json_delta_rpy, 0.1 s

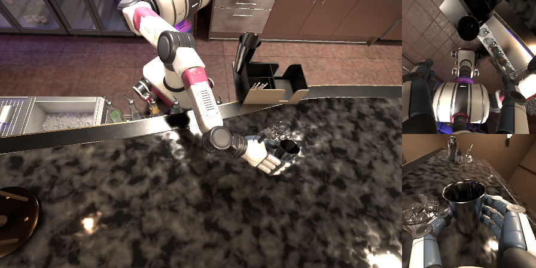R 848 -308 132, 76 57 -30, 64 -70 32, 48, tips 0 -36 145, 23 30 146, 0 30 146, -23 29 146. L 389 -21 366, 0 0 -100, 0 -100 0, 126, tips 0 76 145, 23 -74 147, 0 -74 147, -23 -74 147. Camera 760 -663 744, -23 34 -91, 74 67 7

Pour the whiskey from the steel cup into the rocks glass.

{"right": {"position": {"x": 0.9, "y": 1.0, "z": 0.1}, "grip": 0.27}}
